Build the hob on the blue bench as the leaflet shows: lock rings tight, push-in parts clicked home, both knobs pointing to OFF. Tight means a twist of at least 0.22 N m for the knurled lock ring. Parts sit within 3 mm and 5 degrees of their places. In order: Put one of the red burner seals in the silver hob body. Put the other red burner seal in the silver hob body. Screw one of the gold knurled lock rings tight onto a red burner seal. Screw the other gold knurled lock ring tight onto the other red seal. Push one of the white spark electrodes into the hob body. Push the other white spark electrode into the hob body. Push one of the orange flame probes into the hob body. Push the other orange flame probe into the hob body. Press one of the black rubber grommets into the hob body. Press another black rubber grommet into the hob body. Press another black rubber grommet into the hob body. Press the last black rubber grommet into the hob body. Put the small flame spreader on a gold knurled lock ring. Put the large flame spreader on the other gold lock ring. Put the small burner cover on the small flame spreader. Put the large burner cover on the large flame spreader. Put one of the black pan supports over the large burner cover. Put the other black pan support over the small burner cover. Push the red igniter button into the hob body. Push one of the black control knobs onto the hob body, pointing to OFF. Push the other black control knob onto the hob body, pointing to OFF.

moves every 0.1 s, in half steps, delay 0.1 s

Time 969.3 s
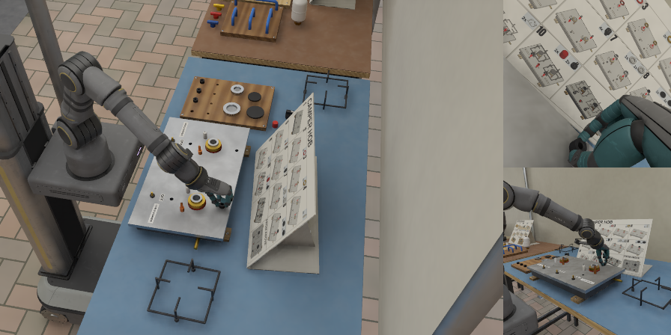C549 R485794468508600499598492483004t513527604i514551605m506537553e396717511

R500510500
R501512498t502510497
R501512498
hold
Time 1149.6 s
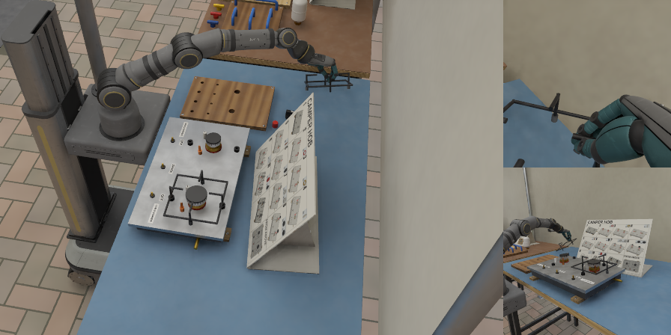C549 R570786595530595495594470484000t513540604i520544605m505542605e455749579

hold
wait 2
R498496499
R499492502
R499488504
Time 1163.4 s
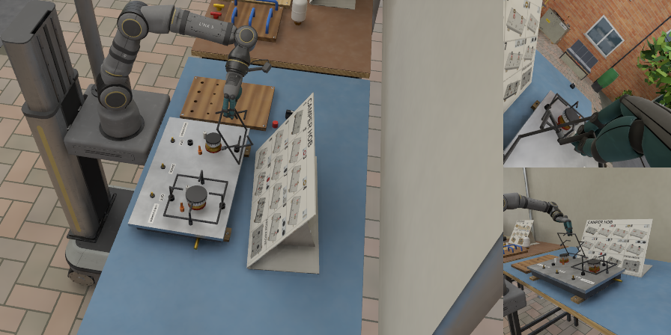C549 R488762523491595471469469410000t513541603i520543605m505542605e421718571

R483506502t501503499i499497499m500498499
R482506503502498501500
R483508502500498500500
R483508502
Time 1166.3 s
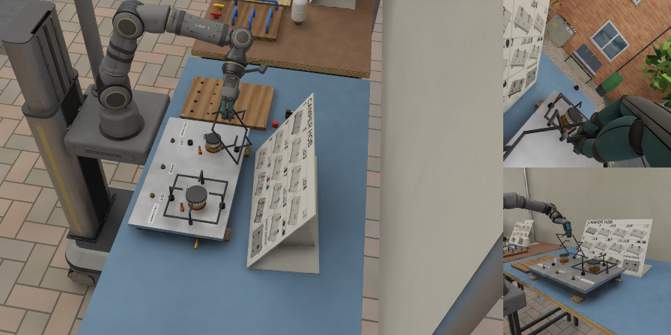C549 R489763523491595471474470408000t513540604i520544605m505543605e421718571

R517494496500498500500
R507500498
R496508499498496499500
R487512500t501505498
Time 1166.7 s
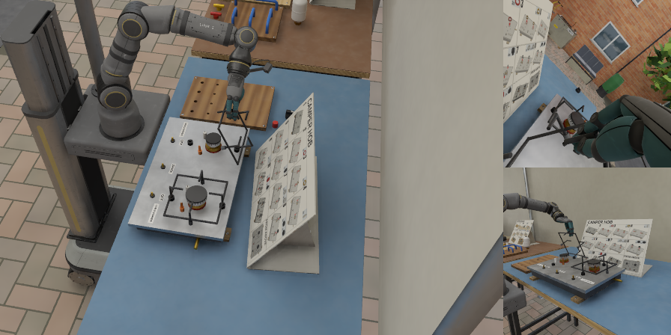C549 R491762522491595471474470408000t513540604i520544605m505543605e422718571

R483514502500496500500
R485516503
R485518503
R486518501500498500500
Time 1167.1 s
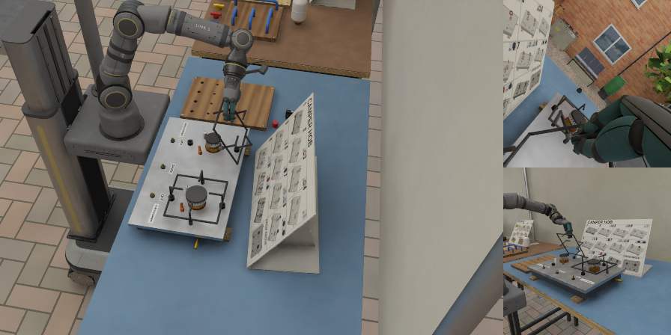C549 R488765523492595470476469408000t513540604i520544605m505543605e419717571

R487518500500496500500
R487518500
R486518499500496500500
R487518500
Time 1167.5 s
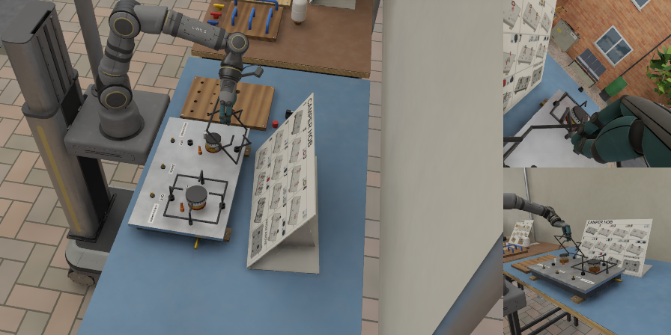C549 R486769523493595470478469407000t513539604i520544605m505543605e416716570

R487518500502496501500
R489518501t501507497i499496498m500496498
R487520500500498500500t501508497i499495498
R490518500500498500500t501510496i499494498m500495498
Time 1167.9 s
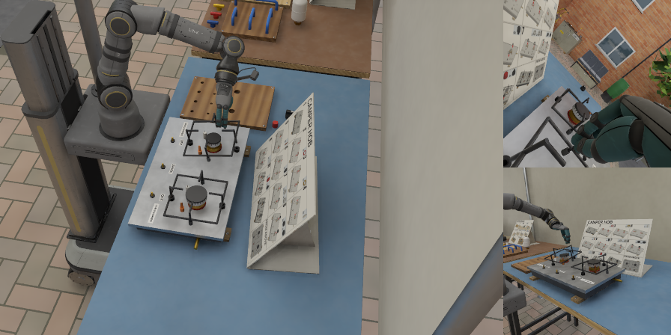C549 R483772523493595470480469407000t513540604i520544605m505543605e414716570

R490518500500496500500t501511495i498494497m500494497
R493514499t501512495i498493497
R494510501
Rt501512494i498493497m500494496
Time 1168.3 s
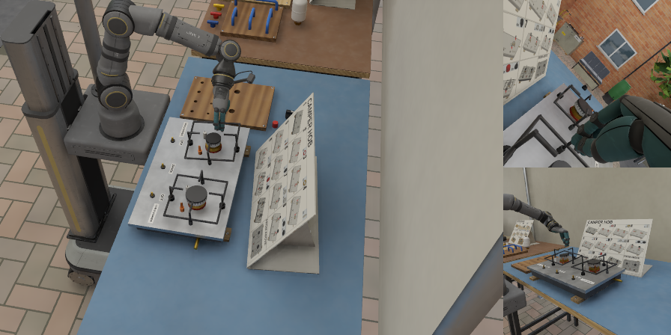C549 R482775523494595470482469407000t513541603i520543605m505542605e413715569

hold
Rm499494497
hold
hold
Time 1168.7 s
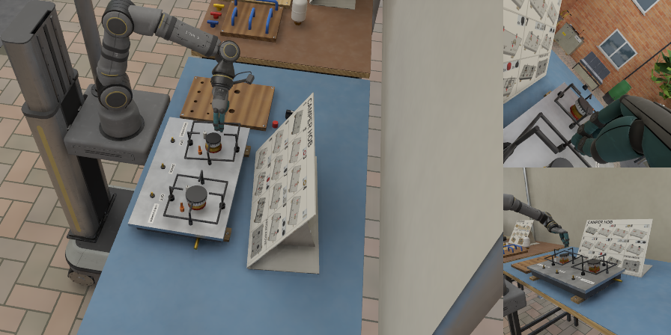C549 R482776524494595470482469407000t513542603i520543605m505542604e412715569

hold
hold
R501502498
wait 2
R500500500
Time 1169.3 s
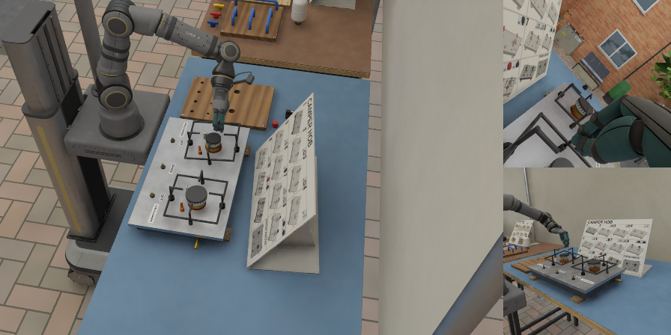C549 R482776524494595470482469407000t513542603i520543605m504542604e413715569

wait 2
R504500501
R507500504500498500500
R514502509
R517502511501496498500
R523504513501496498500
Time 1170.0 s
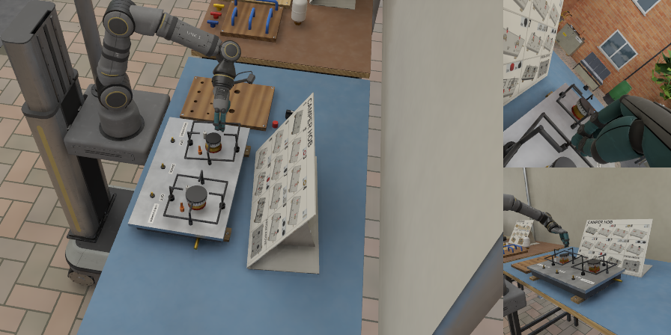C549 R483776525494595470483469406000t513542603i520543605m504542604e414716570

R524502515501494498500
R524504515500494500500
R523508513500494500500
R518514507
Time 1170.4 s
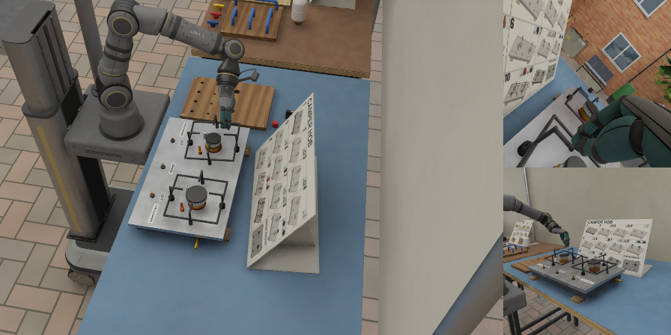C549 R487777528496595470486470406000t513542603i520543605m504542604e417716571

R512520502
R507522495
R504522493
R502516491
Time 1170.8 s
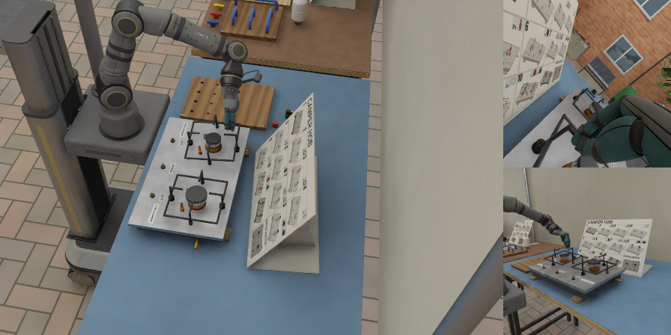C549 R489780528496595470487470406000t513542603i520543605m504542604e419717572

R502508491
R501502493
hold
hold
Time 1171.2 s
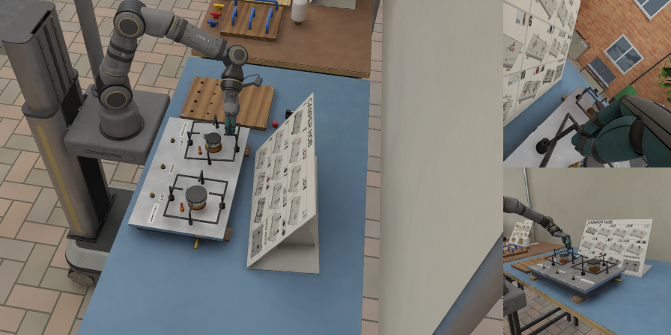C549 R490782527496595470487470406000t513542603i520543605m504541604e419717572

hold
R500500497
R499500494
hold
R499502492
hold
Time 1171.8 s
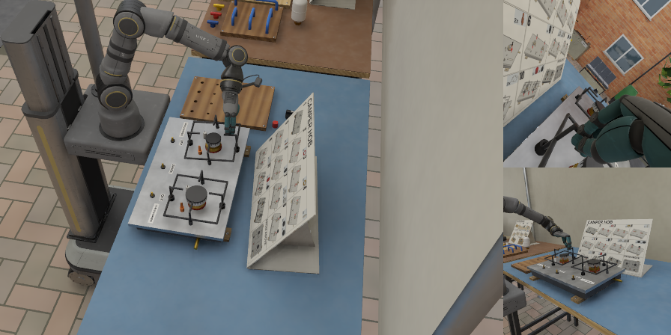C549 R490782526496595470487470406000t513542603i520543605m504541604e419717571

R499502492
R499502492t502512495
R498502490
R499500494
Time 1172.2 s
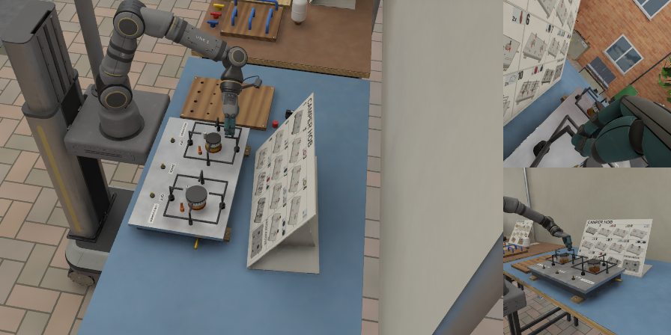C549 R489782525496595470487470406000t513542603i520543605m504541604e419717571

R501498496
hold
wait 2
R502492504t503519489i497489495m500491494
R503482513t504523486i497487494m500489493
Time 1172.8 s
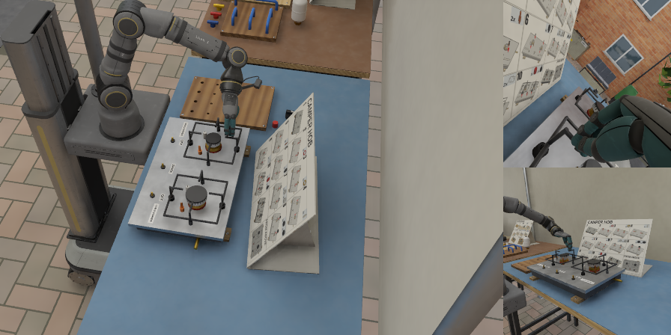C549 R489782525496595470487470406000t512542603i519543605m504541604e419717571

R510466532t503516491i498491496m500493495
R518456548t502501499i501498499m501499499
R529456560502498501500t501485502i502509501m501509501
R536466563503496500500t501489503i501504501m502505502
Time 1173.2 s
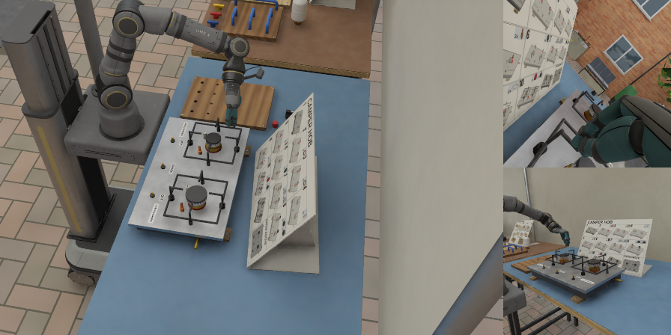C549 R493774534496595470488470405000t513539602i519546605m504544604e419717572

R547488562508490499500t500485502i501508500m500509501
R556506561513484500500t500493501i501502500m501504501
R560520559517480501500t500491500i500507500m501508500
R563526559518480500500t500498500i500502500m501502500
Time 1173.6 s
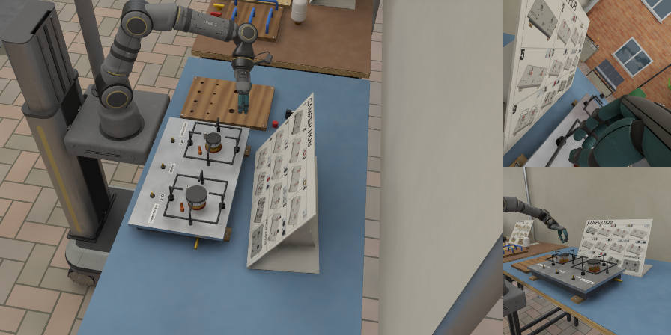C549 R502774545498597477495476403010t512528604i520551605m505551605e425720575

R563528559518480500500t500493500i500507500m500507500
R563528559518480500500t500498500i500502500m500502500
R561530558518480500500t500493500i500507500m500507500
R558536550518480500500t500490500i500510500m500510500
